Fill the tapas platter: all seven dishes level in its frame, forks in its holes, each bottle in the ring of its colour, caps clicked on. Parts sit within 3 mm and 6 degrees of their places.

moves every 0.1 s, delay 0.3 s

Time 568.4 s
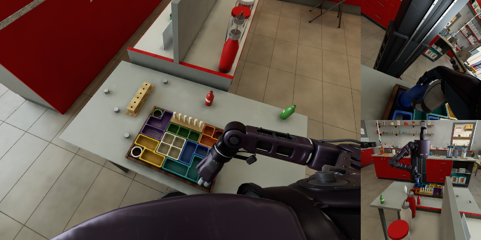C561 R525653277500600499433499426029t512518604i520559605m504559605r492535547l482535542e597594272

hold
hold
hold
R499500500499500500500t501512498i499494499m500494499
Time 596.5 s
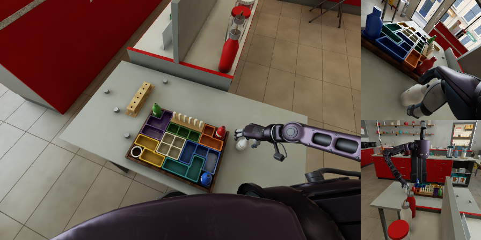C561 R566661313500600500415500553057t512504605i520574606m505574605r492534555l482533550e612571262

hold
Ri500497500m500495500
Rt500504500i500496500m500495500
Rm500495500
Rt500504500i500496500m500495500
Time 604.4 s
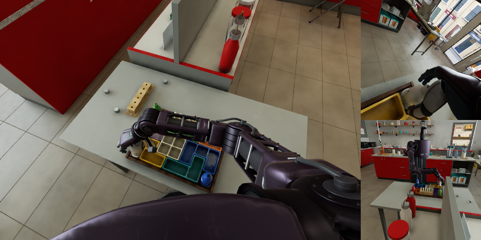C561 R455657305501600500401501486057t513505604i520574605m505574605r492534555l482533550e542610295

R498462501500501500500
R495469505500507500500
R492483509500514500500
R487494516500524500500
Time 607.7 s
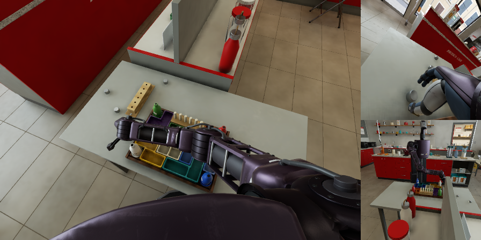C561 R441668326500600500438500579046t513510604i520568605m505569605r492534555l482533550e520610291

Rr500500501
Rt500497500
hold
hold
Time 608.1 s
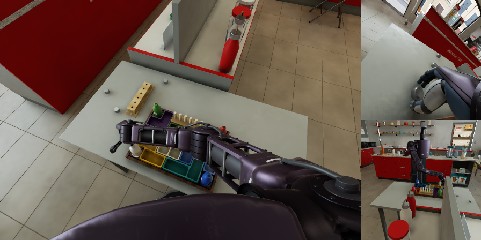C561 R441673325500600500438500579041t513513604i520567605m505567605r491534555l482532550e519609291

hold
hold
R499500499
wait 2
Rt500505500i500495500m500495500
hold
Rt500505500m500495500
Rt500504500i500496500m500495500
Rt500504500i500496500m500495500
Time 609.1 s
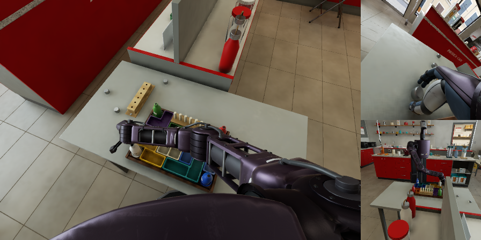C561 R441673325500600500438500579037t513515604i520564605m505564605r492534555l482532550e519609291

Ri500496500m500495500
Rt500504500i500496500m500495500
Ri500496500m500495500
Rt500504500i500496500m500495500
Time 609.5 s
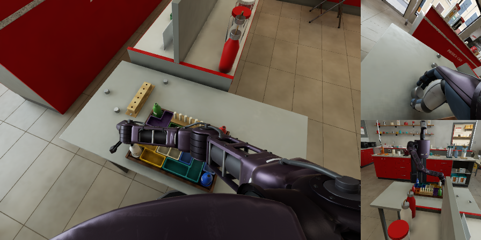C561 R441673325500600500438500579029t513519604i520560605m505559605r492534555l482532550e519609291

Rt500499500i500496500m500499500
R500500499i500496500
R500500499500501500500i500496500
Ri500496500
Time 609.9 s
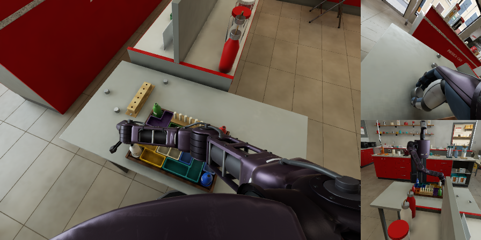C561 R441673325500600500438500579022t513521605i520555605m505555606r492534555l482532550e519609291

Rt500502500i500501500m500499499
Rt500508498i500498499m500496498r500500499
R500498499t501511498i499497499m500495498r500500497l501500498
R500491499500499500500e504495508
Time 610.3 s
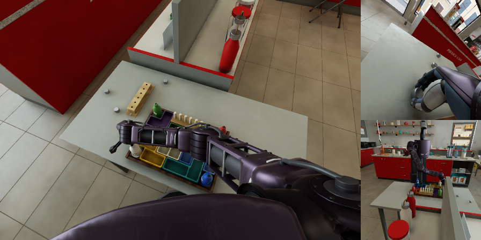C561 R441673325500600500439500579022t513519605i520552605m505554606r492534555l482532550e519609291

R501481498t501510498i499495498m500494498e509491515
R505466492500496500500t500511497i499493498m500493498r500500498l501500498e519489520
R511452484500492500500t500513497r500500498e528489521
R516444476500488499500t501515496i499493498m500492497r500500498l501500498e533487521
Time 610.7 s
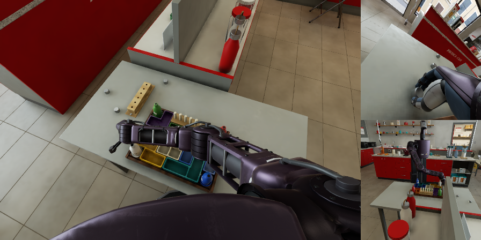C561 R441670325500600500438500579019t513522604i520553605m505554605r492534553l482532548e520608294

R519443471500486499500t501517495i499492497r500500498l500500498e532485520
R521450469500484499500t501518494i499491497m500491496r500500498
R520461470499484499500r500500498l500500498
R518478473499486499500r500501498l500501499
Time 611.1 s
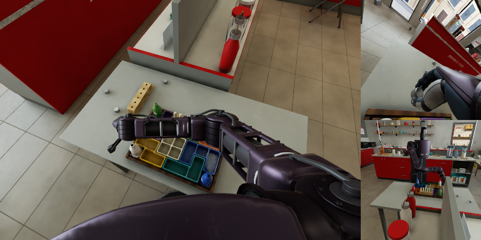C561 R446650317500600501428499570018t513522604i520552605m505553605r492533550l483532546e531603301

R514494477499489499500m499490496l500501499
R509505485500493499500
R504508492
R500506497500499500500r499501499l500501499
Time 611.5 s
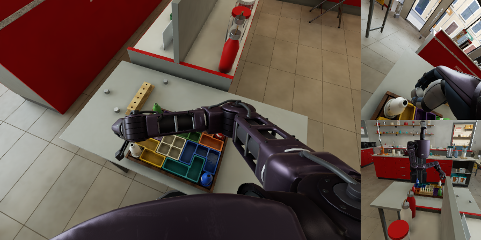C561 R454640307500600501417500556018t513522604i520552605m505553605r492534548l482533544e540600305

hold
hold
hold
R500502499
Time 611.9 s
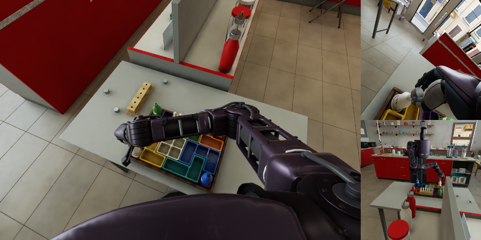C561 R455642305501600501415500553018t513522604i520552605m504553605r492535547l482534543e542601304

R500504499
R500507499
R500509499
R500509499
R500507499
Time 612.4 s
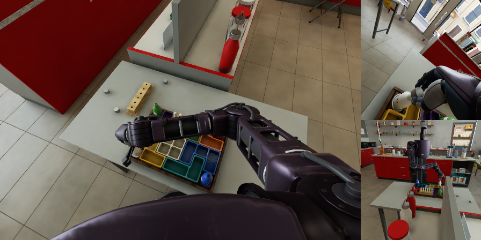C561 R455643305501600501415500553018t513522604i520552605m504553605r491535547l482534543e542601303

hold
hold
hold
R499501499
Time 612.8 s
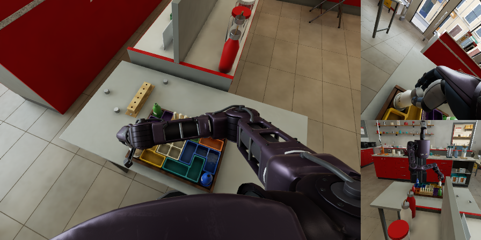C561 R455646305501600501415500553017t513522604i520552605m504553605r491535547l482534543e542603302

R499503499
R499506499
R500507500
R500507500
R500505500
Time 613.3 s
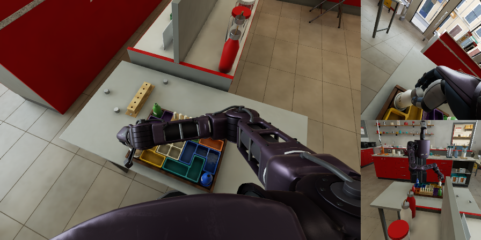C561 R455647305501600501415500553017t513522604i520552605m504553605r491535547l482534543e542603302

hold
hold
R499500499
R499497499
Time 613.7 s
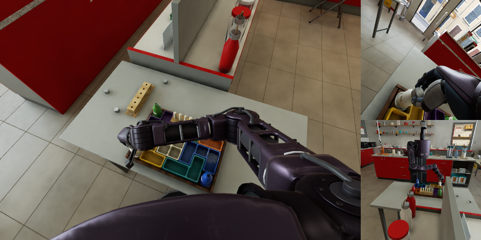C561 R455649305500600501415500553017t513522604i520551605m504553605r491535547l482534543e542604301

R499494500
R500493500
R500494499
hold
hold
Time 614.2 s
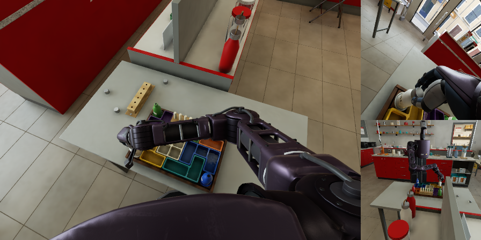C561 R455647305501600501415500553018t513522604i520551605m504553605r491535547l482534543e542603302

hold
R499501500
R499503499
R500505499
R500505499
